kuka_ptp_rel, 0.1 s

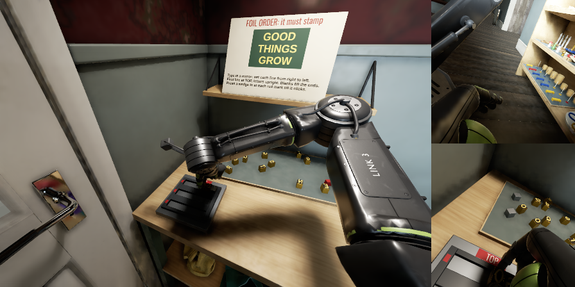R joints 114 39 -113 117 67 -89 131, 490 -182 903, 15 14 -98, 65 -76 0, 9, tips 16 30 124, 17 63 125, 6 45 62, -10 43 56, -22 42 50. L joints 20 0 128 35 62 67 35, -62 380 401, -65 51 -56, 66 75 -7, 96, tips 15 12 123, 21 -106 124, 4 -106 125, -13 -107 122, -28 -104 102. Torso joints 304. Base. Head -26 31. Camera 102 -39 1297, 77 -38 -51, -44 -90 0

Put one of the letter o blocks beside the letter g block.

R: PTP_REL {A1 -0.17, A2 0.14, A3 -0.13, A4 0.28, A5 -0.28, A6 0.03, A7 0.23}
R: GRIP(0.0)
